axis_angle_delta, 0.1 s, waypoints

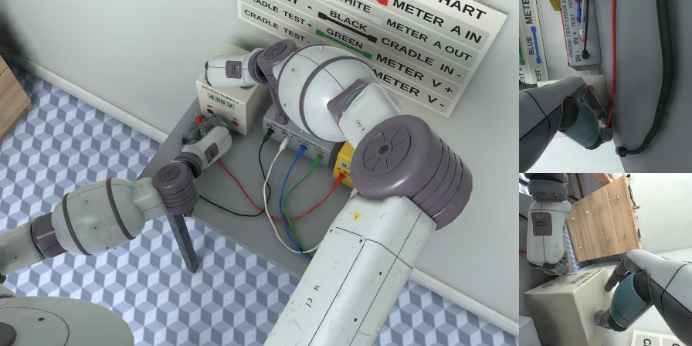R 791 195 169, 53 24 -81, -42 91 0, 26, tips 21 26 154, 22 91 155, 9 54 93. L 708 242 21, 53 69 -50, -81 58 -7, 0, tips 21 -45 153, 24 -72 155, 9 -55 85. Base. Camera 156 -221 1290, 36 20 -91, 49 -87 0

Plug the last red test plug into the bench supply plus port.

right position: 0.0 0.1 -1.1; rotation: 0.26 0.97 0.02 0.6; gripper: 1.2; thumb: 0.8 0.5 0.0; index: 0.0 -0.4 0.0; middle: 0.0 0.0 0.0
left position: -0.6 -0.6 0.8; rotation: 0.15 0.84 -0.52 0.5; thumb: 0.0 -0.4 -0.1; index: 0.1 0.4 -0.1; middle: 0.0 0.0 -0.1
base: 0.0 0.0 0.0
